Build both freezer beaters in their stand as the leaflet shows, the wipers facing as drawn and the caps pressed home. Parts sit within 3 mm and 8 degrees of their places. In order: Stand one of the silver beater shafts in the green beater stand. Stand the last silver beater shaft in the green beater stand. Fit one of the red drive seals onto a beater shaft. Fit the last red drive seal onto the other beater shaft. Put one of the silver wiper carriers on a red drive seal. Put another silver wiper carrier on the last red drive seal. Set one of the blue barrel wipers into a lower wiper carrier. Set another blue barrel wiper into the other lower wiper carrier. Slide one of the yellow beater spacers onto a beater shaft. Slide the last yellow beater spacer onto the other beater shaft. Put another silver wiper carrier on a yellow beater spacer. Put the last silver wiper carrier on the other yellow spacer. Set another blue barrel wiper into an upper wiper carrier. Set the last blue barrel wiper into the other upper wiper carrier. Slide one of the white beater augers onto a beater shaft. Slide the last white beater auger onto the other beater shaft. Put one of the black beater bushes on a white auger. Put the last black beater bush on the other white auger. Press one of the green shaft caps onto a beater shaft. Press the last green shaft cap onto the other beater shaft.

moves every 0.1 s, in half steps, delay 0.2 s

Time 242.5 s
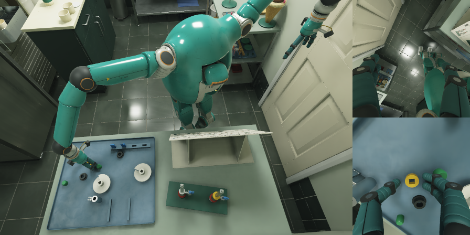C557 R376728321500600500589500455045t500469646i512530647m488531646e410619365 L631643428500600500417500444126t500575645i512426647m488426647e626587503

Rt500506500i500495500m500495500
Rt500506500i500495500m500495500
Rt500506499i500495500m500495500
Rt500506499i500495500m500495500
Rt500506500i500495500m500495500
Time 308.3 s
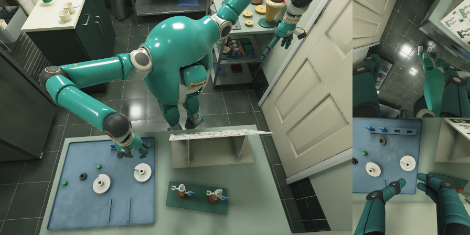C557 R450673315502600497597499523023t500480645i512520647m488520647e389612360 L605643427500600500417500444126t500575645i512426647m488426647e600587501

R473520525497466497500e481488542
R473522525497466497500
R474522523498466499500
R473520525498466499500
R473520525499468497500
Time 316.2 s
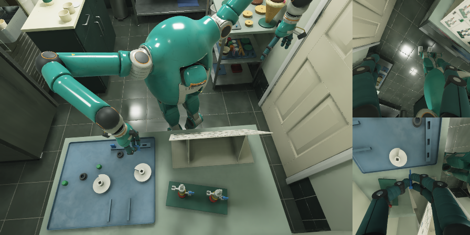C557 R452676323515599501502499600000t500490644i512506646m488508647e385611368 L605643427500600500417500444126t500575645i512426647m488426647e600587501

R566462464502504501500
R566462462502506501500
R566460462502506501500
R566458462500506500500
R566460462499506502500e565504445
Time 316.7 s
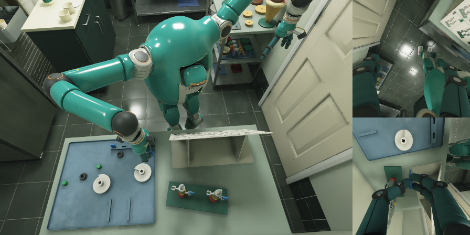C557 R470665312514599502507497600000t500490644i512506646m488508646e398616348 L605643427500600500417500444126t500575645i512426647m488426647e600587501

R566462462501506503500 Le500500500
R566462462e573498454
R571484461502502501500
R574482458
R576502459500502500500
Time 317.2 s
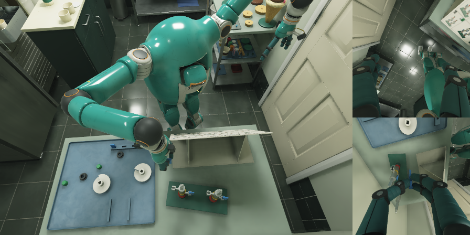C557 R489655302514599503511496599000t500490644i512506646m488508646e417617334 L605643427500600500417500444126t500575645i512426647m488426647e600587501

R576506457
R574506456
R571508459e581500483
R569512461
R564520463
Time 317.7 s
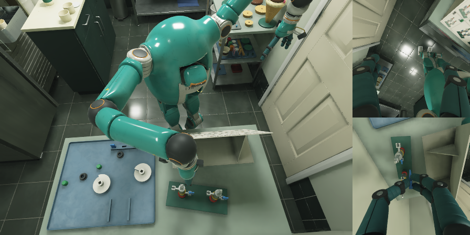C557 R509656290513599503512495599000t500490644i512506646m488508646e441619327 L605643427500600500417500444126t500575645i512426647m488426647e600587501

R548544467
R530566472
R515572479
R509566486
R504552493
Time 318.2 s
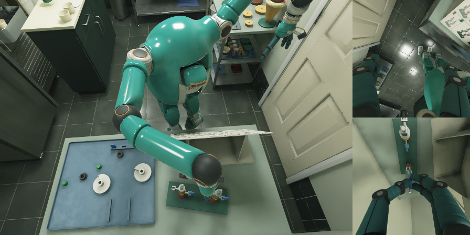C557 R521669282513599503512495599000t500491644i512506646m488508646e454625325 L605643427500600500417500444126t500575645i512426647m488426647e600587501

R501538498e494510498
R499520502
hold
R500500500
hold
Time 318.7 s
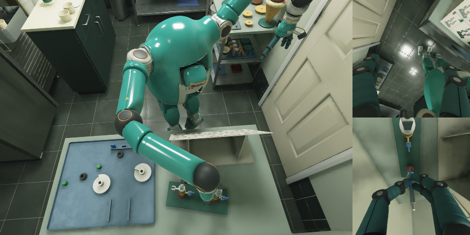C557 R521678281514599502512496599000t500491644i512506646m488508646e454628324 L605643427500600500417500444126t500575645i512426647m488426647e600587501

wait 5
R500500500501494498500
R501502503499484496500
R501506503499484496500
R499508502501492498500
hold
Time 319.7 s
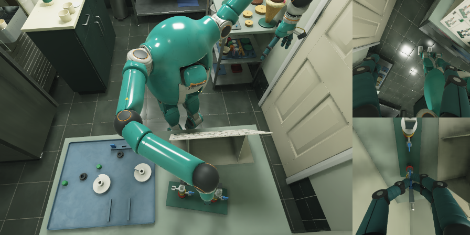C557 R521678281515599503505496600000t500491644i512506646m488508646e453629324 L605643427500600500417500444126t500575645i512426647m488426647e600587501

hold
R500500500m500488494
R502502501
R502504501
R500506500
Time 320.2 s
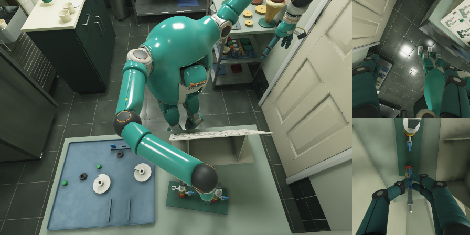C557 R521679281516599504503496600000t500491644i512507646m488507646e453630324 L605643427500600500417500444126t500575645i512426647m488426647e600587501

R500506500
hold
R502504501
R502506501
R500506500
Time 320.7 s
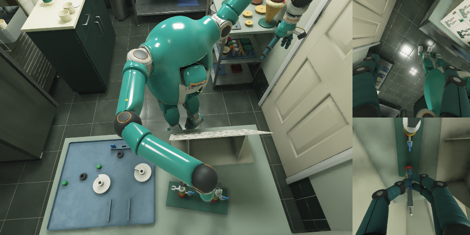C557 R521680281516599504503496600000t500490644i512507646m488507646e453630324 L605643427500600500417500444126t500575645i512426647m488426647e600587501

R500506500
R501508498
R501510498
R498512499
R499512502
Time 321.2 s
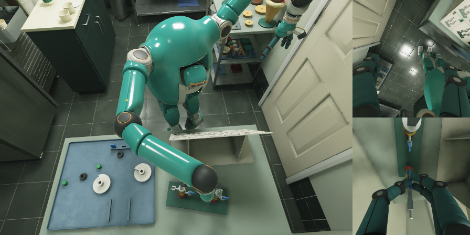C557 R522682281516599504503496600000t500490644i512507646m488507646e453631324 L605643427500600500417500444126t500575645i512426647m488426647e600587501

R500510500
R500510500
R500510500
R500510500
R502510501
